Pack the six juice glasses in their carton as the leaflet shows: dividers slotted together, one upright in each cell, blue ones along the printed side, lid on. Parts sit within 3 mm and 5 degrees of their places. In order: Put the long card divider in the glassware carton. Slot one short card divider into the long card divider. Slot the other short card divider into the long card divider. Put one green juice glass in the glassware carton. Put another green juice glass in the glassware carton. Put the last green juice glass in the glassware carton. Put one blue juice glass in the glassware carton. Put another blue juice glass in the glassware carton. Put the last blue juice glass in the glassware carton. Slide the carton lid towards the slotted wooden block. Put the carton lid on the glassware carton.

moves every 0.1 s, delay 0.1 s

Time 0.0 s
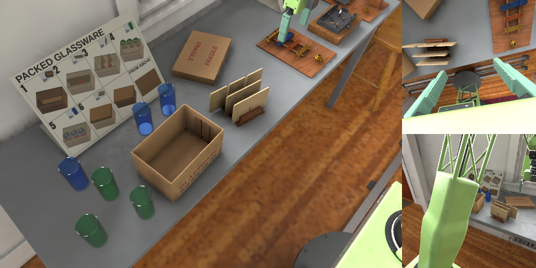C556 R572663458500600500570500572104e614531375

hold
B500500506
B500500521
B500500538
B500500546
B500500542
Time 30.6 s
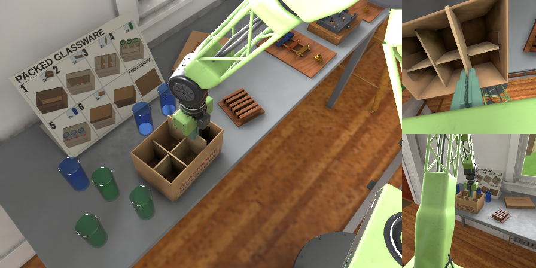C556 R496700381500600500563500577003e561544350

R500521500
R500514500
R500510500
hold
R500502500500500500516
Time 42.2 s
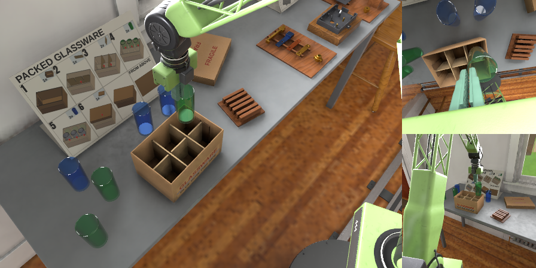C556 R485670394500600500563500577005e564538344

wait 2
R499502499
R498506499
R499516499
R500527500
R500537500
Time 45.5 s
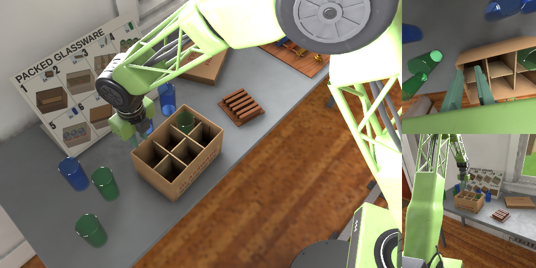C556 R456691370500600500563500577024e539551339

R461506468
R466505472
R475503479
R484502487
R493501494
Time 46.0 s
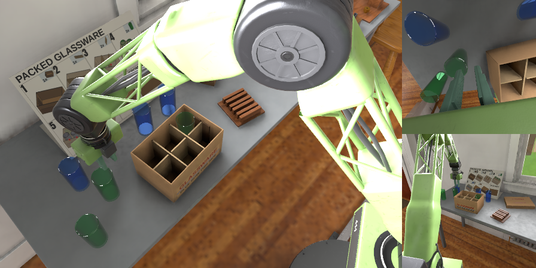C556 R438693356500600500563500577024e527558331

hold
hold
hold
hold
R501505501
R502512501
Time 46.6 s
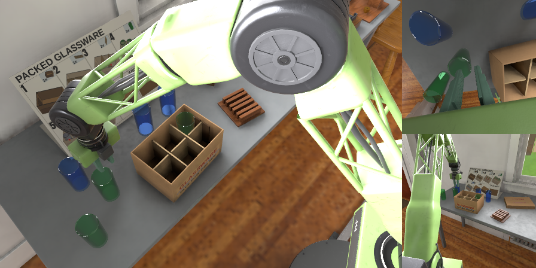C556 R437693355500600500563500577024e525559330

R501520501
R501523501
R501520501
R501513500500500500476
R500507500
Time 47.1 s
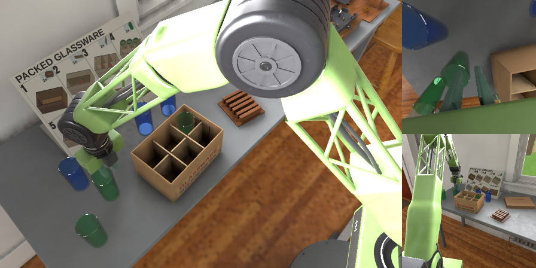C556 R438703356500600500563500577024e522563332

R500503500
hold
hold
hold
hold
R500495500
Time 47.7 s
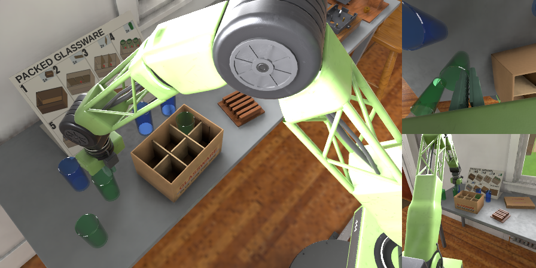C556 R438704355500600500563501577005e521564332

R500488500
R500476500
R500467500
R500463500
R500464500
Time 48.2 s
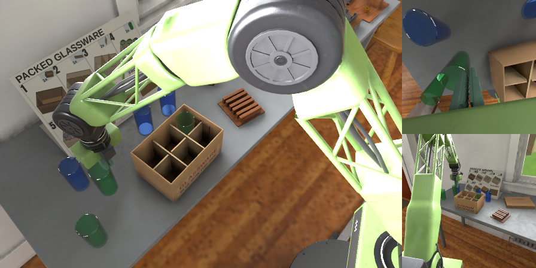C556 R438693356500600500563500577005e525560331

R500473500
R500483500
R500493500
R500498500
hold
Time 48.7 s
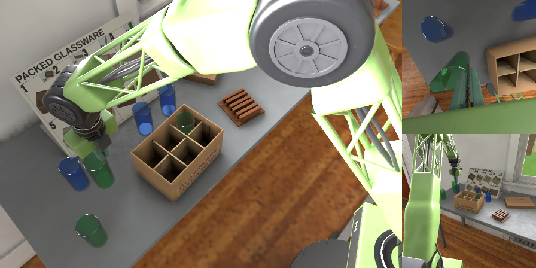C556 R438683356500600500563500577005e530555329

hold
R500493500
R502485502
R510475507
R518470514
R530472523
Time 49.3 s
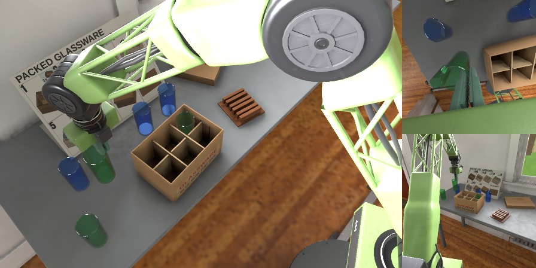C556 R441676358500600500563500577005e534552329

R537480529
R542489533
R543494533
R544499534
R543501533
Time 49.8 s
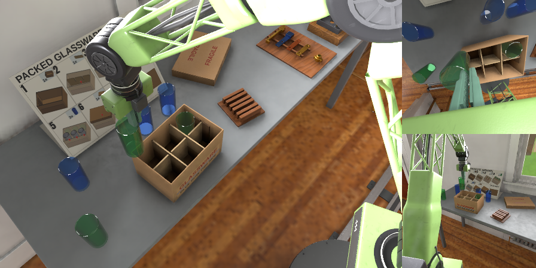C556 R462669374500600500563500577005e550543335

R540502531
R536502528
R526501520
R516501512
R507500505
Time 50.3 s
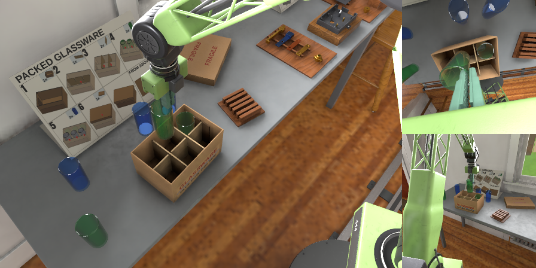C556 R480670388500600500563500577005e561539341

hold
hold
hold
hold
R500505500
R500511500
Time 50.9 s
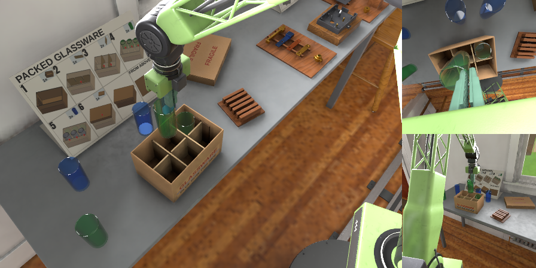C556 R481670388500600500563500577005e562538341

R500523500
R500532500
R500540500
R500542500
R500541500
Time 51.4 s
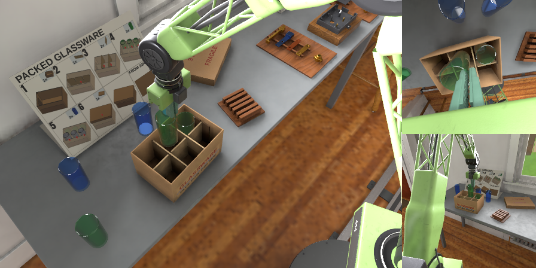C556 R481683388500600500563500577005e555543345

R500537500
R500527500
R500519500
R501513500
R500509500
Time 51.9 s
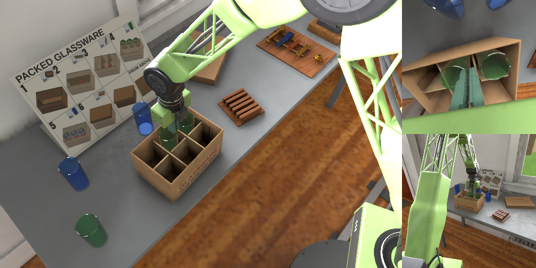C556 R481701388500600500563500577005e546550351

R500504500
R500501500500500500514
R500501500500500500506
hold
hold
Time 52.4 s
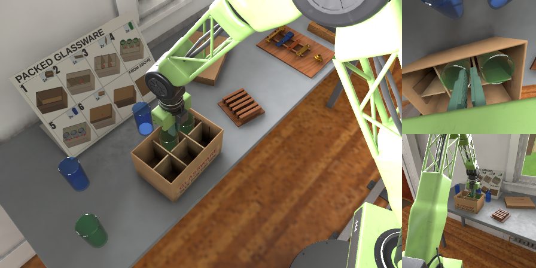C556 R481703389500600500563500577012e545551351

hold
hold
R500494500
R500486499
R499473498
R496465495
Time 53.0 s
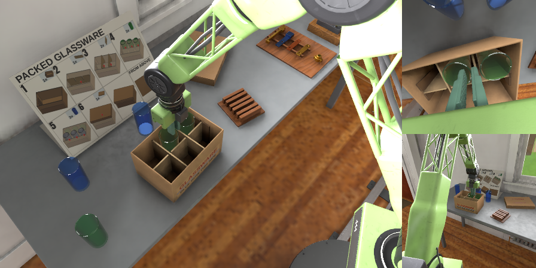C556 R481701388500600500563500577012e546550350

R489468484
R481479473500500500512
R474493463
R471501458
R468505455
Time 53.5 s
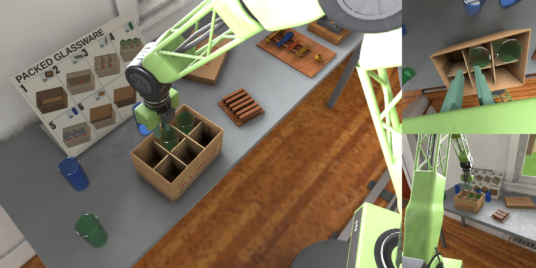C556 R472688375500600500563500577024e549545341

R468504454
R468504454
R469504455
R468505455
R468505455
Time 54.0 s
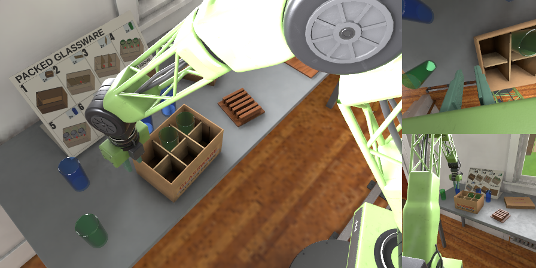C556 R456690354500600500563500577024e538549329

R468504455
R469504455
R471504458
R474504463
R482503473
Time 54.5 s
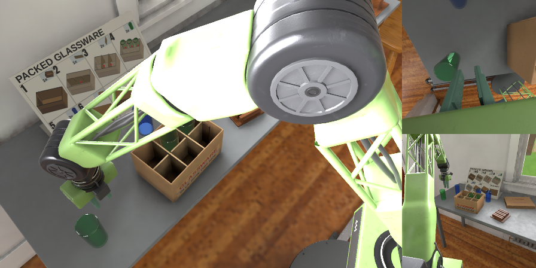C556 R438693328500600500563500577024e527555316

R488502483
R495500493
hold
hold
hold
hold
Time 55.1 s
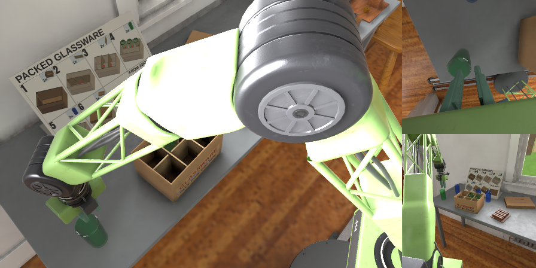C556 R434693322500600500563500577024e524557312

R500505500
R500511500
R501519501
R501523501
R501520500
R500514500500500499476
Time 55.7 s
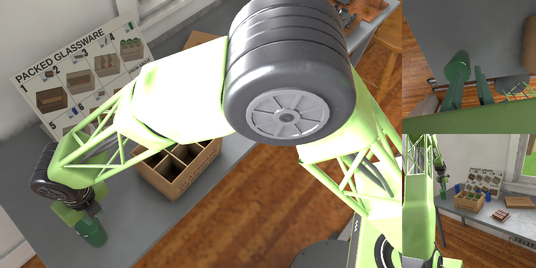C556 R434700322500600500563500577024e520560312

R500506500
R500504500500500500500
hold
hold
hold
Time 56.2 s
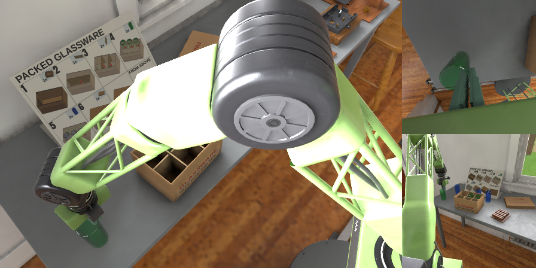C556 R434704322500600500563500577005e518562312

hold
R500495500
R500488500
R500477500
R499467500
R500462500
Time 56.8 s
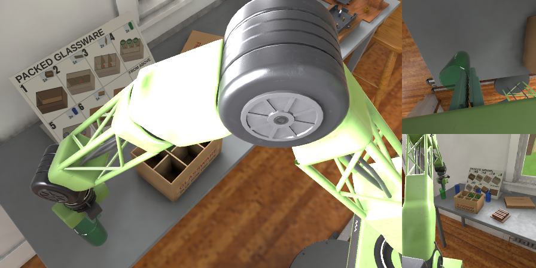C556 R434700322500600500563500577005e521560312

R500464500
R500473500
R500483500
R500492500
hold
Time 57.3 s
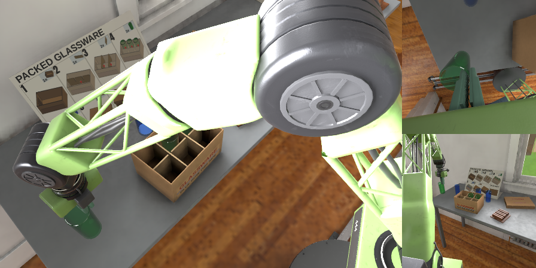C556 R434684322500600500563500577005e528554311

hold
hold
R500494501
R501487503
R506477509
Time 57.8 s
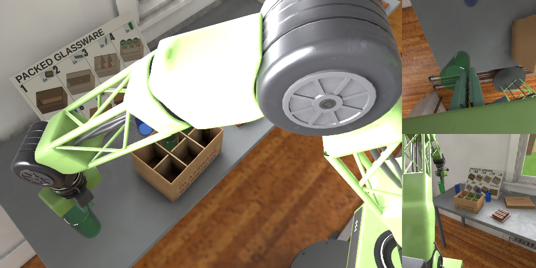C556 R434682322500600500563500577005e529553311

R512472518
R520473529
R525480538
R528488542
R529493544
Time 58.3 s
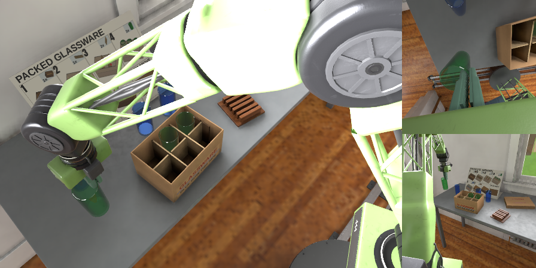C556 R442670334500600500563500577005e539546316

R530497544
R529499545
R529501544
R529502544
R527501540
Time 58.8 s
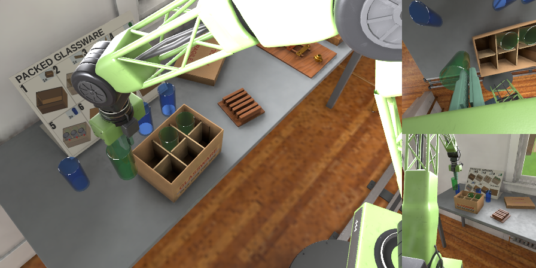C556 R458669357500600500563500577005e549542327

R524501535
R517501525
R510501516
R504500507
hold
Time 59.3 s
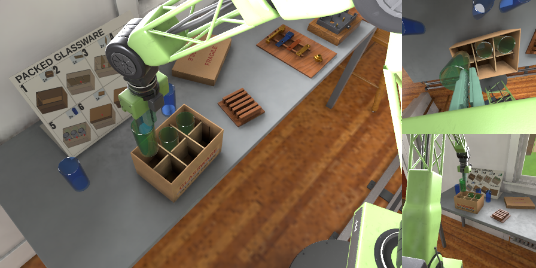C556 R469670373500600500563500577005e555540335

hold
hold
R500500500
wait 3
R500505500
R500511500
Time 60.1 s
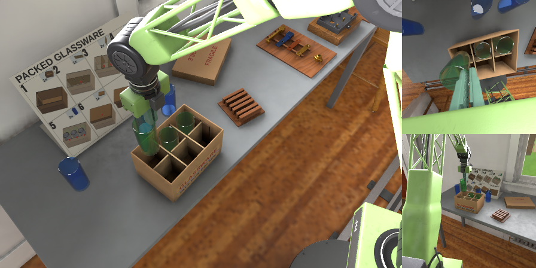C556 R469670374500600500563500577005e555540335

R500523500
R500532500
R499539500
R500542500
R500541500
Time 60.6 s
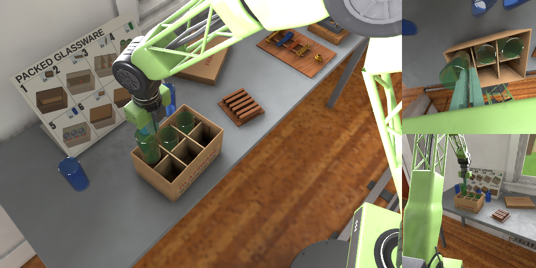C556 R469683374500600500563500577005e549545338

R500537500
R500528500
R500519500
R501512500
R500509500
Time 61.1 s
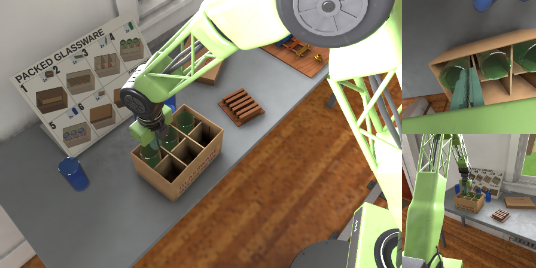C556 R469701374500600500563500577005e539552342

R500505500
R500502499500500500514
R500502499500500500506
hold
hold
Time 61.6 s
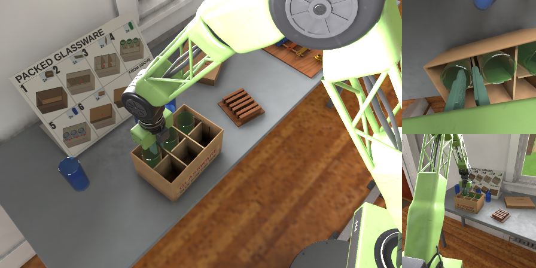C556 R469704374500600500563500577017e538553343

hold
hold
hold
hold
R500493500
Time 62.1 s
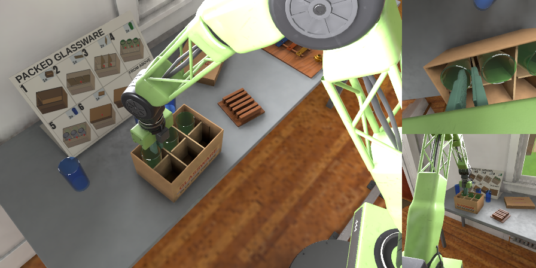C556 R469704374500600500563500577012e538553343

R500485500
R498473500
R494467499500500500512
R483470496
R470479494
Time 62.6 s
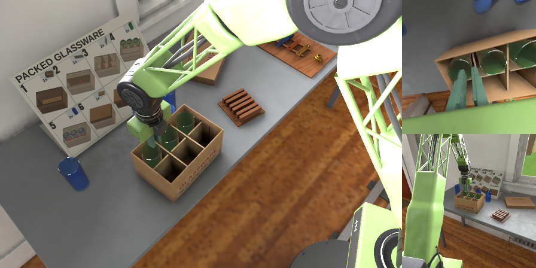C556 R468694374500600500563500577016e543549340

R457494492
R450502490
R446507489
R446507490
R446506489
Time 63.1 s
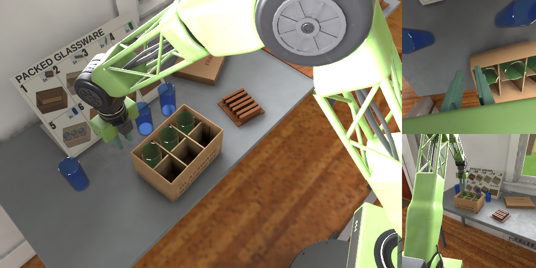C556 R448689370501600500563500577024e531556337

R447507489
R451507490
R456505492
R468504494
R480503496
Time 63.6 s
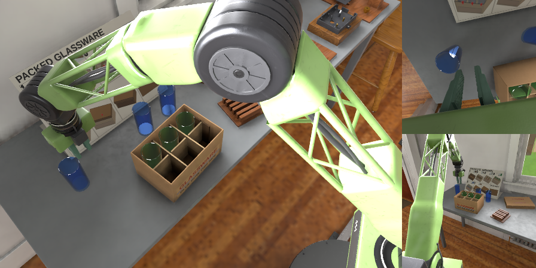C556 R419692364501600500563500577024e514571335

R491501499
hold
R500500500
hold
hold
R501505500
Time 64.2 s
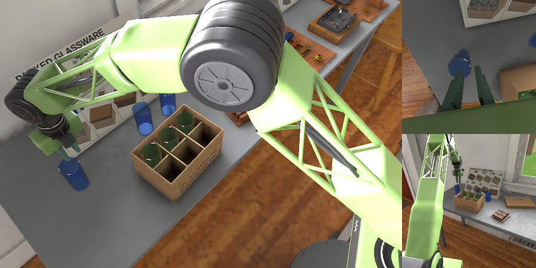C556 R413693363500600500563500577024e511574335

R502512500
R502519500
R502523500
R501520500
R500514500500501500476
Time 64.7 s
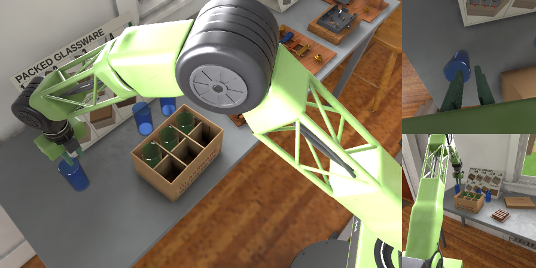C556 R414700363500600500563500577024e509577336

R500507500
hold
hold
R500500500
hold
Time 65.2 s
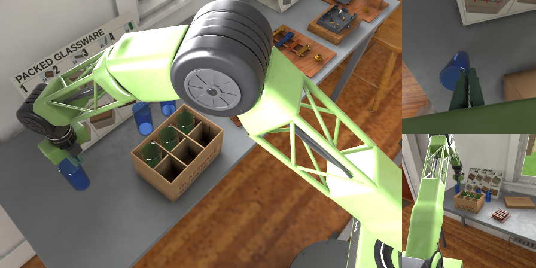C556 R414704363500600500564500577005e507578336

R500500500
R500495500
R500488500
R500476500
R500467500
R500462500
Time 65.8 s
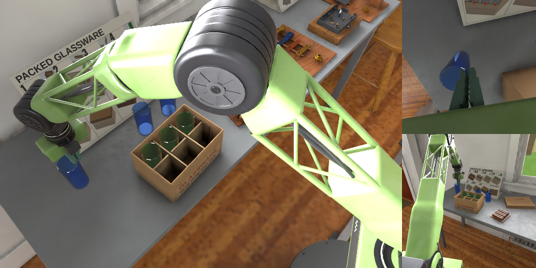C556 R414699363500600500564500577005e509576336

R500464500
R500473500
R500483500
R500492500
hold
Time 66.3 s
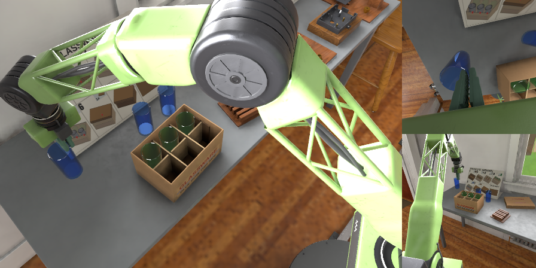C556 R414684363500600500564500577005e514570334

hold
R500495500
R502488500
R510478500
R519472500
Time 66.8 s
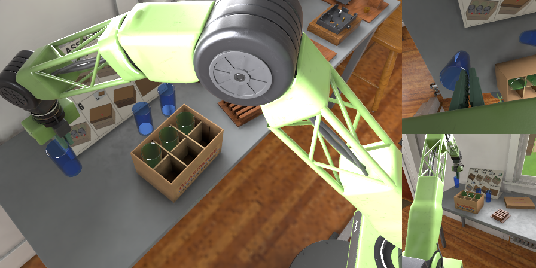C556 R414681363500600500564500577005e515569334

R532472500
R542479499
R548486499
R550491499
R551495499
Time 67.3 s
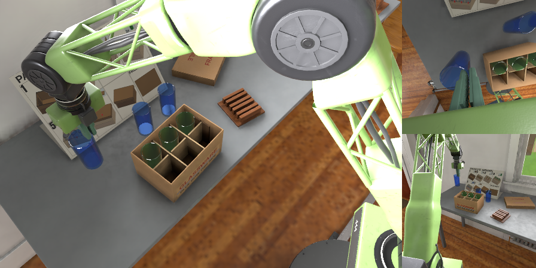C556 R435669363500600500564500577005e531555332

R551497499
R551500499
R551501499
R551501499
R550501500
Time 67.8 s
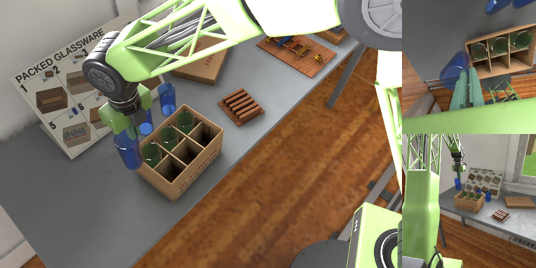C556 R459669362500600500564500577005e550542329

R545501500
R539501499
R528501499500499500500
R517500500
R508500500
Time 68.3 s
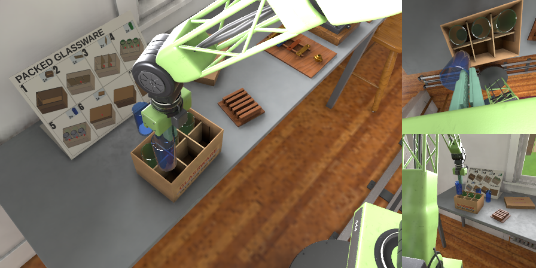C556 R483670362499600500563500577005e565534328

hold
hold
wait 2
R500504500
R500511500
R500523500
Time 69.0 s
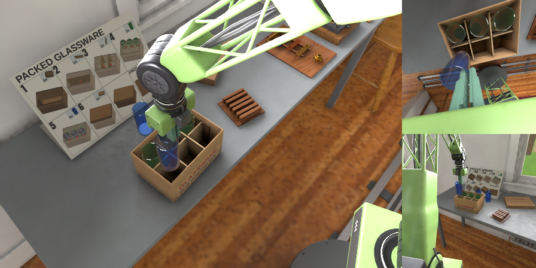C556 R484670362500600500563500577005e566533328

R500532500
R499540500
R500542499
R500541500
R500537500
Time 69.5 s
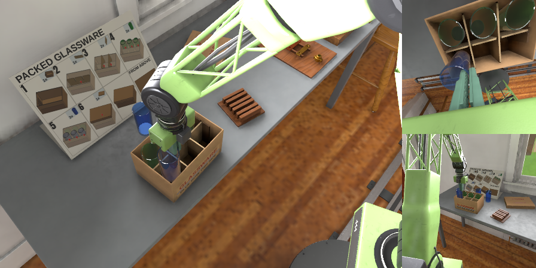C556 R484686362500600500563500577005e556539332

R500528500
R501519499
R500512500
R500509500
R500505500
